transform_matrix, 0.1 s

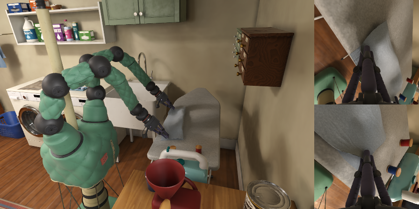R 481 180 899, 70 9 -71, 70 10 71, 6. L 436 551 902, 67 10 -73, 72 11 68, 6. Camera 737 -728 1544, -29 86 -42, 95 30 -5
right matrix: -0.135 0.701 0.701 0.481 0.991 0.099 0.091 0.180 -0.005 0.707 -0.708 0.899; gripper: 0.006
left matrix: -0.145 0.724 0.674 0.436 0.989 0.108 0.098 0.551 -0.002 0.681 -0.732 0.902; gripper: 0.006

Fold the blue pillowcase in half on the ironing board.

right matrix: -0.140 0.711 0.689 0.478 0.990 0.102 0.096 0.181 -0.002 0.696 -0.718 0.891; gripper: 0.000
left matrix: -0.146 0.723 0.676 0.447 0.989 0.108 0.098 0.546 -0.002 0.683 -0.731 0.897; gripper: 0.000
